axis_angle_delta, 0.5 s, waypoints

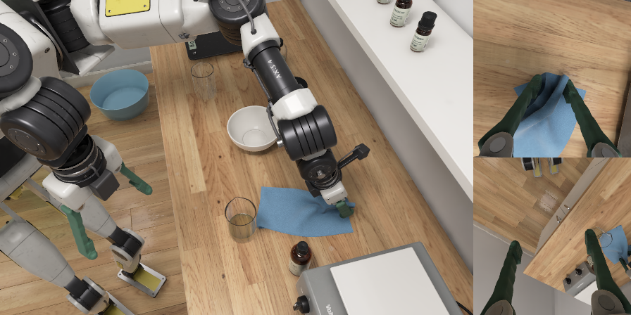R 433 17 274, 0 0 -100, 0 100 0, 124. L 728 387 20, 27 29 -92, 73 -68 0, 42. Camera 792 -105 828, -36 48 -80, 85 53 -6

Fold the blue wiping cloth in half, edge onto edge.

right position: 0.0 0.0 0.0
left position: -0.1 -0.2 -0.4; rotation: -0.67 0.72 -0.19 0.3; gripper: 1.7
